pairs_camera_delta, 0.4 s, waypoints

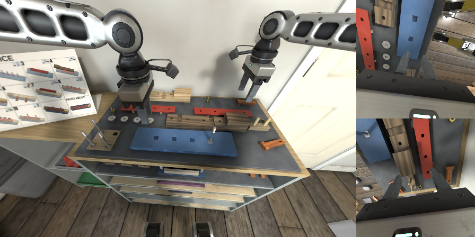R 261 -100 463, 0 71 71, 7 -71 71, 70. L -96 -9 362, 1 71 71, -7 71 -70, 30. Base. Head 0 45. Camera 421, 0 -71 -71

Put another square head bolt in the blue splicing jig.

R: position x=+0 y=+0 z=+0 | L: position x=-169 y=+22 z=+13 rotation rx=-0.2 ry=-0.3 rz=+0.3 | base forward=+0 left=+0 turn_left=+0.0
